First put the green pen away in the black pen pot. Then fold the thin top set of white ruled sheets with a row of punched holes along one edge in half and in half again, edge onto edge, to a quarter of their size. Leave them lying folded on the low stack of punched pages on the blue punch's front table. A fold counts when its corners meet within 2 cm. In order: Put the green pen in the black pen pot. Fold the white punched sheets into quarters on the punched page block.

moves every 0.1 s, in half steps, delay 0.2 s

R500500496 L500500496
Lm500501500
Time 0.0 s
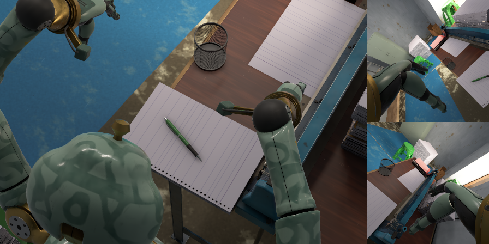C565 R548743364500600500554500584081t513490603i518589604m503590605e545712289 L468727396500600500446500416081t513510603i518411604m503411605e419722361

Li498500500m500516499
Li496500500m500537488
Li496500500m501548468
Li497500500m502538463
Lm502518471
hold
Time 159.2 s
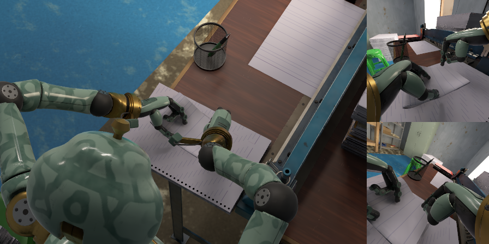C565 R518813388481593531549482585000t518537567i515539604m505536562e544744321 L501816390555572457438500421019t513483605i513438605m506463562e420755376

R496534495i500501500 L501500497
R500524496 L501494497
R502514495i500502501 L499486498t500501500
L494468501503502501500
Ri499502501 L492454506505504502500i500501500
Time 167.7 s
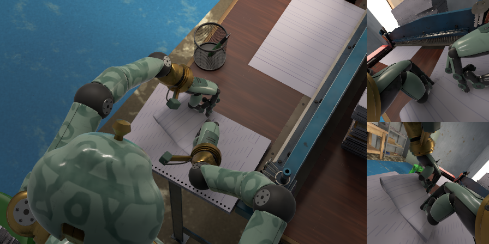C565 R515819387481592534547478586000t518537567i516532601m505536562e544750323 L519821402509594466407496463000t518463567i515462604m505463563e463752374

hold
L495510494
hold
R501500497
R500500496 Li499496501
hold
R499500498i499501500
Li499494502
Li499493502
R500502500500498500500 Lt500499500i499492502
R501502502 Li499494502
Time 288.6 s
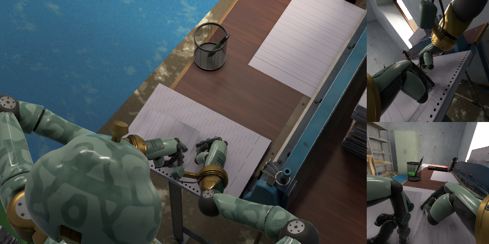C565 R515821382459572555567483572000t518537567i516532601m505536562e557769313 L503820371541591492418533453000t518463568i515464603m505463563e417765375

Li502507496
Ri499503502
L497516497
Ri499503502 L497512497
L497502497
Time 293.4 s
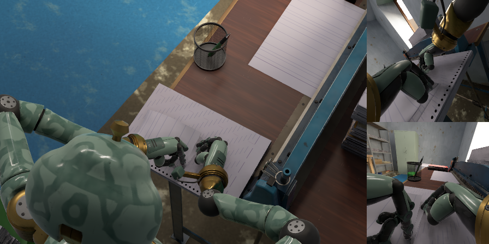C565 R515821383459573555567483573000t518537567i516533600m505536562e557769313 L503820371542591492418534454000t518463568i514458605m505463563e417765375

Ri499502502 Li500505498
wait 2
Ri499503501
L499502498
Ri499504502 L500502500
L501502502
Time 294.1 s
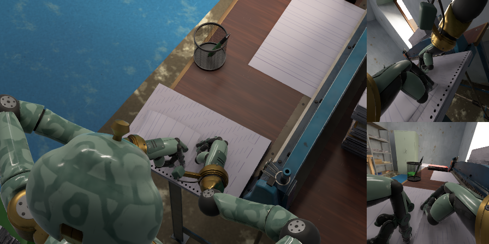C565 R516821383459573555567483572000t518537567i516531600m505536562e557769313 L503820371542591492418534454000t518463568i514460605m505463563e417765375

L501502502
L502502504
L502502505
Ri499504502 L502500504i500502499
L501500502i500501500
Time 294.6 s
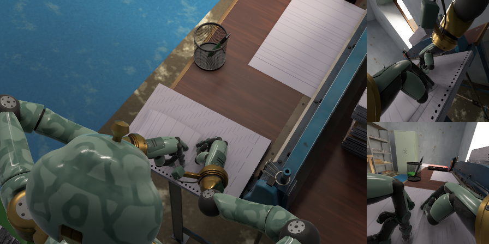C565 R515821382459573555567483572000t518537567i516532601m505536562e557769313 L504820372542591491418533454000t518463568i515462604m505463563e418765375

L501502502
Ri499505502 Li500499500
hold
Li499498501
Li499498501
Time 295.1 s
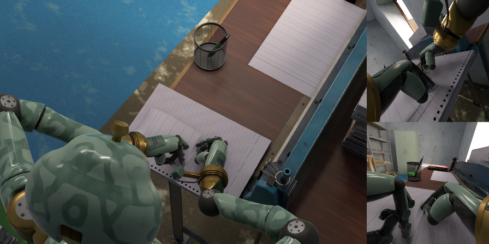C565 R515821383459573555567483572000t518537567i516532600m505536562e557769313 L504820372542591491418533454000t518463568i515463603m505463563e418764375

hold
Li499498500
Ri499504502 L501502497
R501508497 L501504497i499498500
Ri499503502 L500506496
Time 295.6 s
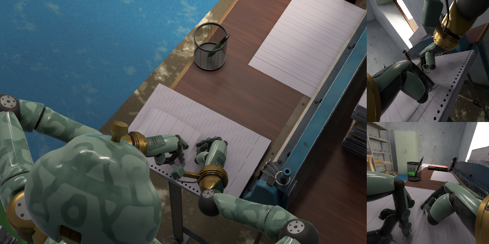C565 R515821383459573555567483572000t518537567i516532600m505536562e557769313 L503820372541591492418533454000t518463568i515462604m505463563e418764375

L498506495
L497506493i499497501
L499506492i499497501
L498506490i499497501e497510497
L497508488i500499500
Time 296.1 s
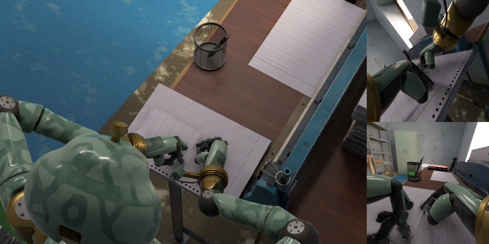C565 R515821383459572555567482572000t518537567i516532601m505536562e557769313 L503820372542590492418534454000t518463568i514459605m505463563e417765375

Ri499504502 L497508488i500501499
Ri499505502 L497506488i500504499
L497508488i500505499
R499508498 L499508487i501509498
L499506487
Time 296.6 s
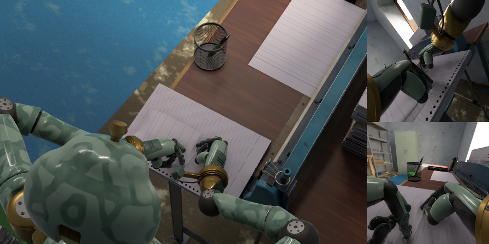C565 R516821383459572555567483572000t518537567i516532600m505536562e557769313 L502820370542590492418534454000t518463568i513453607m505463563e416766374

R501508497 Li502511496
L499506492i502512496
Li502513496
Li502512496
Li503515495
Li503514495
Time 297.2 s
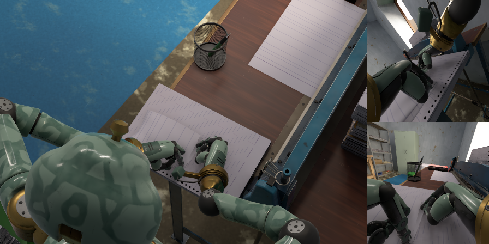C565 R516821383459572555567483572000t518537567i516531600m505536562e557769313 L501820369542590492418534454000t518463568i513454606m505463563e415766374

Li502513495
hold
L499506494499500503500i498509496
Li498509496
L498506496
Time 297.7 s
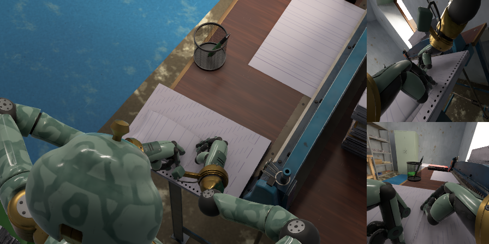C565 R516821383459572555567483572000t518537567i516530599m505536562e557769313 L502820369542591492418534454000t518463568i518463604m505463563e416766374

hold
hold
Li500507497
hold
L500508500
L501510502
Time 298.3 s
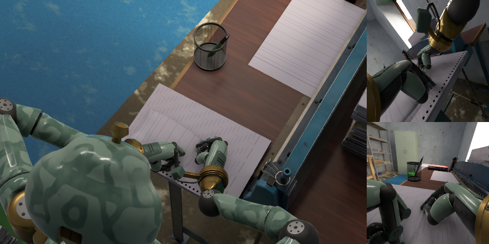C565 R516821382459572555567483572000t518537567i516531600m505536562e557769313 L502820368541591492418533454000t518463568i515464603m505463563e416766374

R499506498 L502510504
R501506497 Li501505498
L500512504i500503498
R504506498 Li500503499
Li499501499
R504506500i499504502 Li499500500
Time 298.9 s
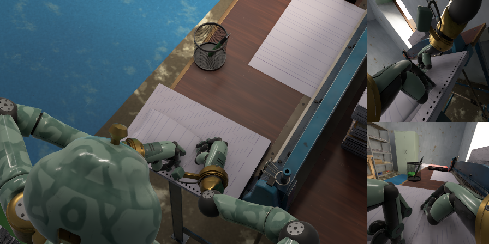C565 R516821382459572555567483572000t518537567i516532600m505536562e557769313 L502820369541591492418533454000t518463568i516466602m505463563e416766374

R506506499 L498512501
Li498498501
R504506498
Ri499504502 L501512502i497497501
Li497497501
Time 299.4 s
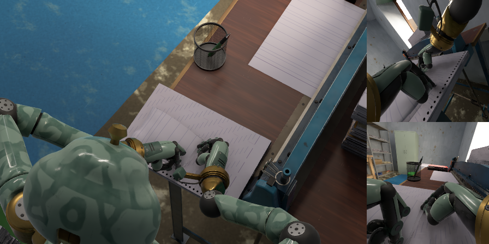C565 R516821382459572555567482573000t518537567i516532600m505536562e558769313 L502820369541591491418533454000t518463568i515465603m505463563e416766374

Ri499503502 Li497496501
Li496495501
hold
Li496495501
R506506499 Li496494502
R504502498 Li495493502
R502498495
R499492494 Li495492502
R494484492i499504502 Li494491502
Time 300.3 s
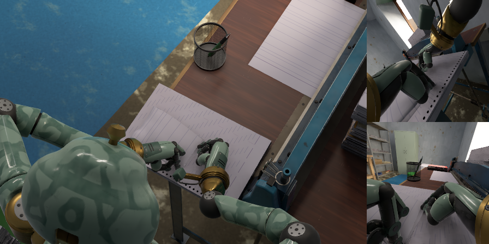C565 R516821381459573555567483572000t518537567i516533601m505536562e558768312 L502820369541591491418533454000t518463568i515464603m505463563e416766374

R489478490i499505502 Li494490502
R484482488
R480490489 Li494491502
R481504491
R484516494i500501501 Li494491502
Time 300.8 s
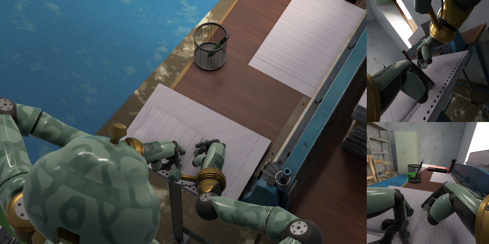C565 R513816379459573555567482573000t518537567i515539604m505536562e558766313 L502820369541591491418533454000t518463568i515461604m505463563e416766374

R491520495
R499520498
R502518499 Li495495500
R502514499 Li495496500
R502512499 Li495497500
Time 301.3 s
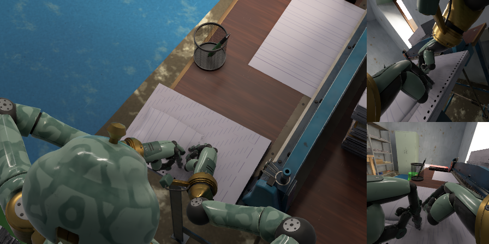C565 R510820378459573555567482572000t518537567i515540605m505536562e556769314 L502820369542591492418533454000t518463568i514457605m505463563e416766374

R502514499 Li495495501
Ri499500500
Li496498500
Li497500499
Li497501499
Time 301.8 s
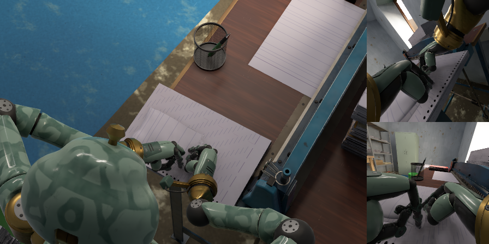C565 R510820377459572556567482572000t518537567i515540605m505536562e556769314 L501820369542591492418534454000t518463568i514455606m505463563e416766374

Li496499500
L503508501i498502499
L503502501i497499499
L503490501i498502499
Ri499501500 L501476502
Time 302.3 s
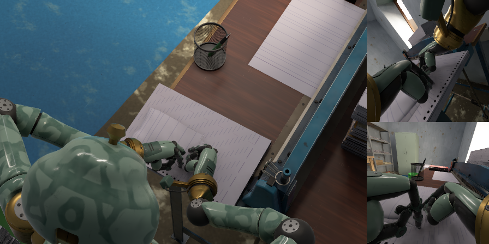C565 R510820378459572556567482572000t518537567i515540604m505536562e556769314 L502820369541591492418533454000t518463568i514457605m505463563e416766374

L496468506i500507498
L491470510i499501500
Ri499505502 L490486513i500501500
L490504513i500500501
Ri499503501 L495520509i500501500
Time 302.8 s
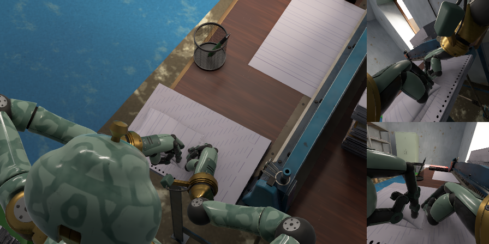C565 R510820378459572556567482572000t518537567i515538604m505536562e556769314 L500814371541591492418533454000t518463568i514460604m505463563e414760374

Ri499504501 L499528503
L500526500
L498522496
L498520496
Ri499504501 L501516497
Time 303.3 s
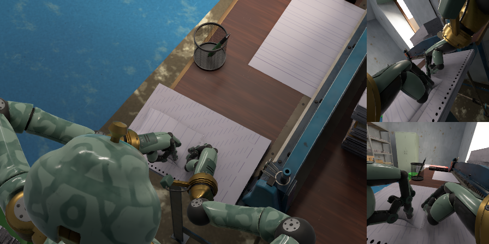C565 R510820378459572556567482572000t518537567i515538604m505536562e556769314 L499819373541591491418533454000t518463568i514460605m505463563e413764373

L501516497
Ri499504501 L501518497
hold
L504514498
Ri498504501 L504506498
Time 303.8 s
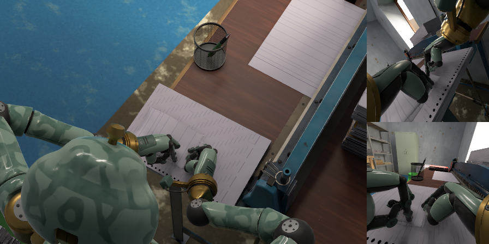C565 R510820378459572556567482572000t518537567i515539604m505536562e556769314 L499820373542590492418534454000t518463568i514459605m505463563e413765373

L502494499i500502499
L499476503
Ri498506502 L492466506i500502499
L486470508
L483484512i500499501
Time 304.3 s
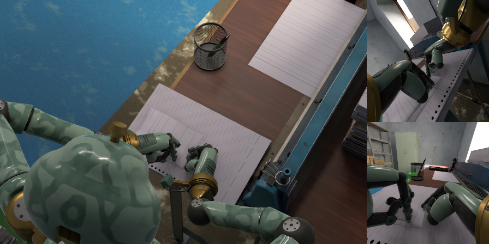C565 R510820378459572556567482572000t518537567i515538604m505536562e556769314 L498817374541591492418533454000t518463568i515461604m505463563e412761373

Ri498507502 L485506511
L490522507
L495526502
L497526499
Ri498507502 L501524497
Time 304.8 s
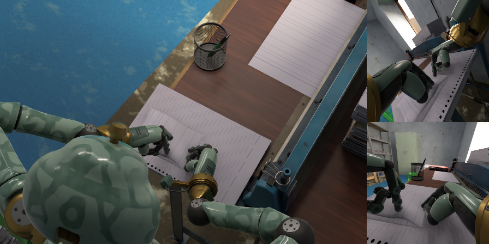C565 R510820378459572556567482572000t518537567i515539604m505536562e556769314 L494817376541591491418533454000t518463568i515460605m505463563e409761371

L501520497
L501516497
L502518499
hold
L504518500i500502499
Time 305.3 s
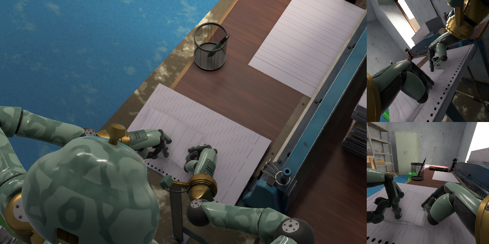C565 R509820377459572556567482572000t518537567i514541605m505536562e556769314 L494820376542591492418534454000t518463568i514458605m505463563e409764371

hold
hold
Li500503499
Ri498504501 Li500505499
hold
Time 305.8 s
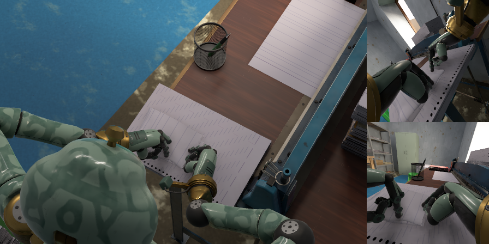C565 R509820377459572556567482572000t518537567i514541605m505536562e556769314 L494820376542590492418534454000t518463568i514458605m505463563e409764371

Li500504499
Li500502499
L502518499
Ri499504501 Li500502499
R505512502 Li500503499
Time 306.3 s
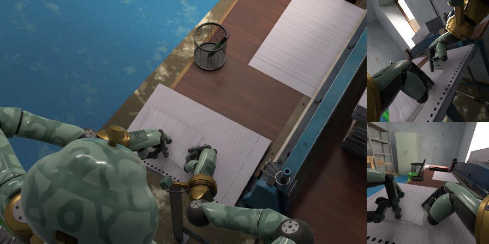C565 R509820377459572556567482572000t518537567i514541605m505536562e556769314 L494820376542590492418534454000t518463568i514459605m505463563e409764371

R505506502496500500500 Li501505498
R507496501
R511486504497500499500i499503501e505488498 Li500504498
R514476507497500499500e512484492 Li500504498
R517476510i500497499e510482493 Li501505498
